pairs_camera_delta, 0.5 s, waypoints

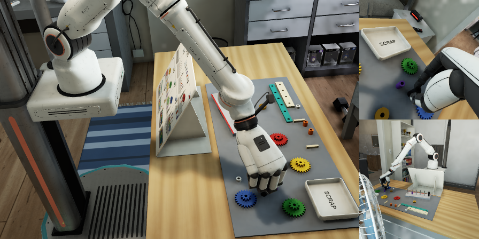R 249 191 999, 7 77 63, 46 53 -71, 2, tips 21 48 177, 23 81 179, 9 62 99, -14 57 89, -30 56 80. Base. Camera 842, -7 -78 -63

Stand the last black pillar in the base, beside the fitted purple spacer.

position x=-5 y=-59 z=+7 rotation rx=-0.6 ry=-1.1 rz=-1.6 grip=-2 thumb thumb_x=+1 thumb_y=+8 thumb_z=-2 index index_x=+1 index_y=-10 index_z=-3 middle middle_x=+0 middle_y=+0 middle_z=-8 ring ring_x=+0 ring_y=+1 ring_z=-7 little little_x=+0 little_y=+2 little_z=-5 | base forward=+0 left=+0 turn_left=+0.0
